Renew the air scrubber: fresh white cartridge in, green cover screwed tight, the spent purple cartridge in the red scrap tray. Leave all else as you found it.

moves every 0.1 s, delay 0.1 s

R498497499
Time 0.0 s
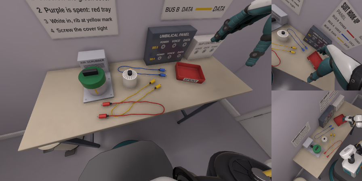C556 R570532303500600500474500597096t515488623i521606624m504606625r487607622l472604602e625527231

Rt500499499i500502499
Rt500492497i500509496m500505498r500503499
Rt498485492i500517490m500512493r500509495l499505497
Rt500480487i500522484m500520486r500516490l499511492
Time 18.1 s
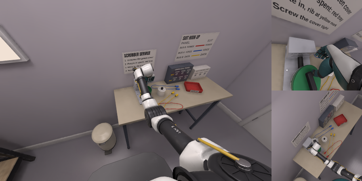C545 R526631403500600500535500594052t511515624i521582625m504582625r487583622l472585609e525605303

R488499475t506497500
R498499473t504495501
R508498475t502493501
R516498481t499493501
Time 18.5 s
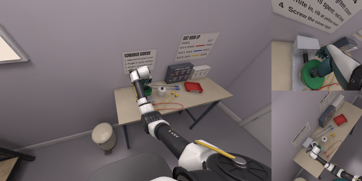C545 R521631396500600501536500593049t518517624i521582625m504582625r487583622l472585609e522610297

R521498489t498494500
R522498498t496495500
R518498504t495496500
R513498506t494499500
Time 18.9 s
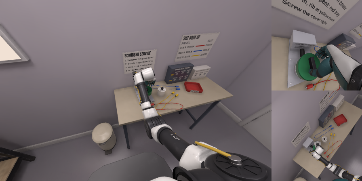C545 R527631391500600500536500593056t520511625i521582625m504582625r487583622l472585609e527615295

R506498505t494502500
R493498498t495504499
R481498491t498500500i500495500m500495500r500494500l500495500
R476499488t501499500r500490500l500490500
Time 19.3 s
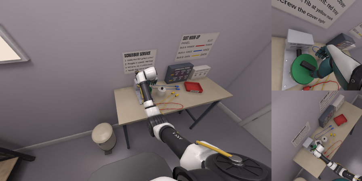C545 R531631393500600500536500593060t514507624i521582625m504582625r487583622l472585609e528614296

R478500488i500495500m500495500r500495500l500496500
R487499492i500495500m500495500r500495500l500496500
Ri500495500m500495500
Rt500505500i500499500m500499500
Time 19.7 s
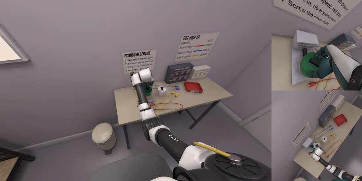C545 R523632389500600500536500593054t515506624i521576625m504576625r487576622l472578610e523615293

Rt501513499i500496499m500498499
R499498499t500511500i500499500m500499500
Rt500505500i500497500m500497500
Rt501511499i500493500m500496500
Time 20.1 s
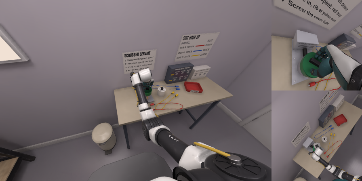C545 R523632389500600500536500593041t515516624i521572625m504573625r487573622l472576610e522615293

Rt500504500i500499500m500499500
Rt500512498i500497499m500498499
R499499500500499500500t499498500i500505500m500502500
Rt500502501i500497501m500496501r500495500l500496500
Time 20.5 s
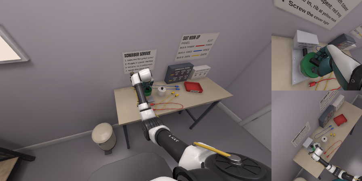C545 R523632389500600500536500593030t515524624i521569625m504570625r487573622l472576610e522615293

Rt500500501i500498501
R499498499i500496500m500495500r500495500l500496500
Rt500504500i500494500m500494500r500494500l501495500
Rt500504500m500494500r500495500l501495500
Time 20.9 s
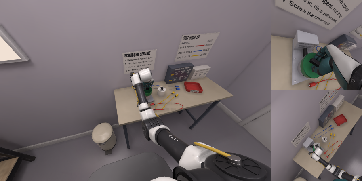C545 R523632389500600500535500594026t515525624i521567626m504567626r487569622l472572610e522615293

Rt500504500i500495500m500495500r500494500l500495500
Rt500504500i500494499m500494499r500494500l500495500
Rt500504500i500494499m500494499r500494500l500494500
Rt500504500i500499500m500499500r500494500l500494500
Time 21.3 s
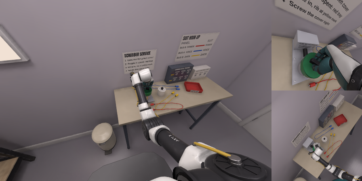C545 R523632389500600500535500594015t515530624i521561626m504560626r487561622l472565610e522615293

Rt500504499i500498499m500498499r500498499l500492500
Rt501516495i499492497m500496498r500496499
Rt502526490i499486495m500492496r501495498
R499498498500492500500t503527488i499484494m500491496
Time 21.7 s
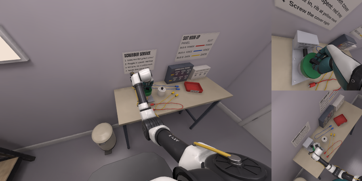C545 R523632389500600500535500594012t515532624i521559625m504559626r487559622l472557610e522615293

R499498497500477500500t503527489i499483494m501490496r501494498l500499500
R499498497500461500500i499482493m501490496
R499497496500449500500t501526489
R499497496500441500500t500526489i500481492r500498499
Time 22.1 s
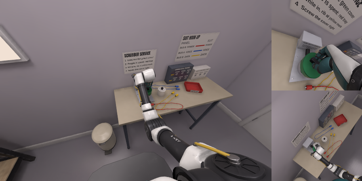C545 R523632389500600500515500599009t517534624i520560626m504558625r488556622l472555610e527617293

R500497496500437500500
R501496496500441501500
R501496497500449501500t499527488m500492496
R501496498500462501500
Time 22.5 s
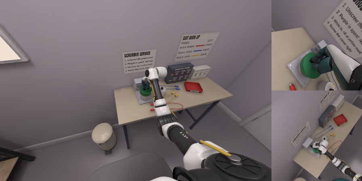C545 R522632388501600500433501574009t518534624i522559625m504558625r487556621l472555610e543613298

R500495498500479501500
R500494498
R499491499
R500487499
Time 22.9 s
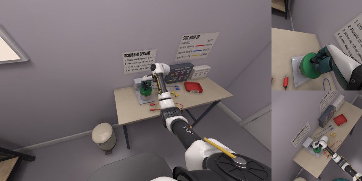C545 R523631387500600500411500546009t517534624i522559625m504558625r487556622l472555610e546607303

R500483499t498527488i498482493
R499482499
R499485499500499500500
R499490498
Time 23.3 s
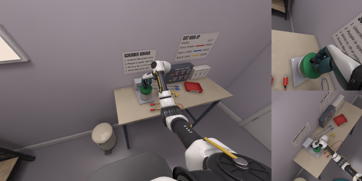C545 R523627388500600500411500546009t517534624i521559626m504558625r487556622l472555610e546606305

hold
hold
hold
R494497498500501499500
R486497496
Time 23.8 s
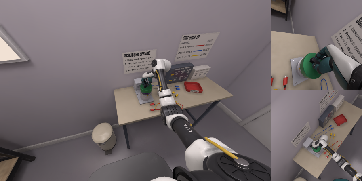C545 R523624387500600500411500545009t516534624i520559626m504558625r487556622l472555610e546605305

R472497494500502500500
R461498491500504500500t498527488
R450498489500505500500
R444499488500505500500
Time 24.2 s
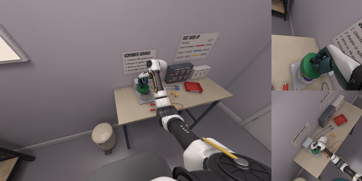C545 R513624386500600500412500548009t516534624i520559626m504558625r487556622l472555610e539606304

R442499489500505500500
R445502489500505499500
R455512490501505499500
R466523492t497526488
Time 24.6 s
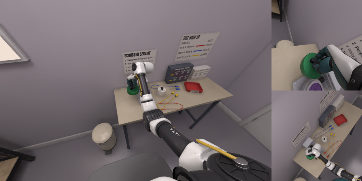C545 R492625382500600499416501554009t516534624i520559626m504558625r487556622l472555610e522608300

R481536495500502500500
R491542497
R498542498
R499536498
